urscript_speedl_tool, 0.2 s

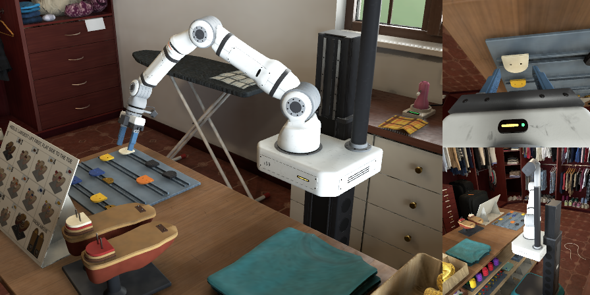R -387 760 1757, -30 91 -28, 68 -1 -74, 66. Base. Camera 806, -1 41 91, 100 2 0

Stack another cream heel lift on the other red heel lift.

speedl(in_tool([0.015, 0.001, 0.039, 0.01, -0.02, -0.01]), a=5)
rq_move(102)
set_base([0.000, 0.000, 0.00])
